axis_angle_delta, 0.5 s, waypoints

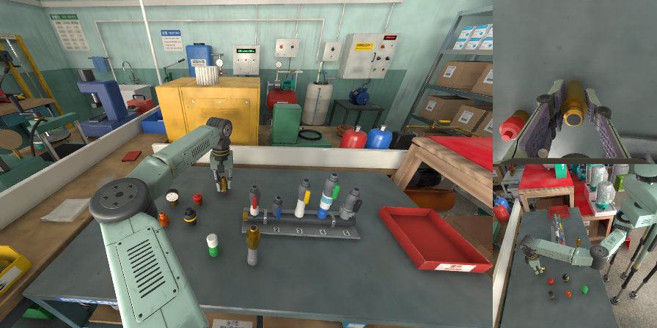R 822 103 43, 0 0 -100, 8 -100 0, 27. Base. Camera 246 2 514, 84 1 -54, 2 -100 0

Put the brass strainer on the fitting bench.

position: -0.1 -0.1 -0.5; gripper: 1.7
base: 0.0 0.0 0.0
